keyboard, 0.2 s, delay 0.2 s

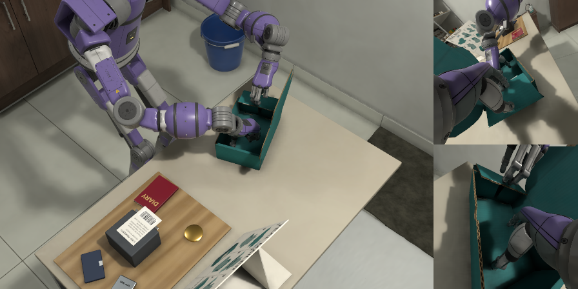R 66 1432 1163, 1 100 -1, 84 -1 54, 65, tips 16 -8 123, 16 100 125, 6 43 74, -10 40 66. L 114 1349 1302, -2 100 -3, 37 4 93, 37, tips 15 -22 124, 24 -74 125, 6 -73 125, -10 -39 67. Base. Camera 2246, -2 78 63, 100 3 0

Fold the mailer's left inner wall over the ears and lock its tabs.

R> x15 thumb 0 -1 0 L> d1 f1 w1 x26 thumb 2 -18 -5 index -1 11 -1 middle 0 11 -3 ring 0 -1 -3
